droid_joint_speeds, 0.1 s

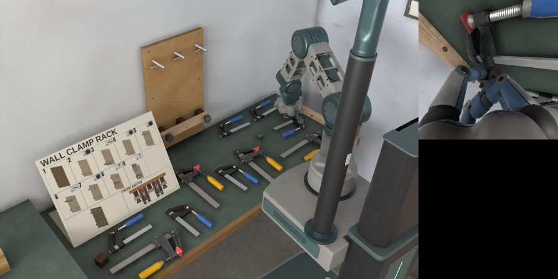R joints 54 -42 55 109 23 -16 -45, 603 -359 26, 43 -47 -77, 81 57 10, 25, tips 0 -17 158, -23 0 96, 0 27 160, 16 0 124. Torso joints 556. Base. Camera -533 855 1119, 65 -45 -61, -57 -82 0

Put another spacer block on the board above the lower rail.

[0.00, -0.01, -0.17, 0.08, 0.00, 0.09, -0.02, 0.93, 0.000, 0.000, 0.000, 0.000, 0.000, 0.000, 0.000, 0.000, 0.000, 0.000, 0.000, 0.000, 0.001, 0.000, 0.000, 0.00]
